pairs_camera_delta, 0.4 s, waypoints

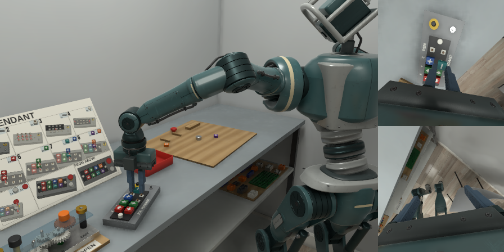R 661 -136 1454, 0 95 33, 98 -6 17, 110. L -152 180 934, 0 94 33, 97 8 -23, 20. Base. Camera 549, 0 -95 -33

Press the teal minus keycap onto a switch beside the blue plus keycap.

R: position x=+0 y=+0 z=+0 | L: position x=-2 y=+13 z=-1 rotation rx=-0.2 ry=+0.1 rz=+0.0 grip=-20
